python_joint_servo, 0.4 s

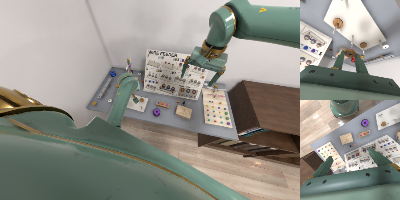R joints 109 10 -105 82 -103 96 -140, 475 -9 324, 0 0 -100, 0 100 0, 110. L joints 4 -1 4 119 19 -114 69, 417 330 118, 38 33 -86, -65 76 0, 32. Torso joints 418. Base. Head 27 57. Camera 104 31 641, 48 24 -84, 45 -89 0
right.servo_j([1.900, 0.167, -1.828, 1.434, -1.791, 1.683, -2.443])
right.gripper.move(0.110)
left.servo_j([0.061, -0.013, 0.075, 2.074, 0.340, -1.990, 1.202])
left.gripper.move(0.032)
torso.move(0.418)
base.move(0.000, 0.000, 0.000)
head.move(0.465, 0.999)

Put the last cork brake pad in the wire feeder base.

right.servo_j([1.898, 0.167, -1.828, 1.434, -1.791, 1.682, -2.443])
left.servo_j([0.111, -0.047, 0.107, 1.945, 0.284, -1.982, 1.324])
left.gripper.move(0.001)
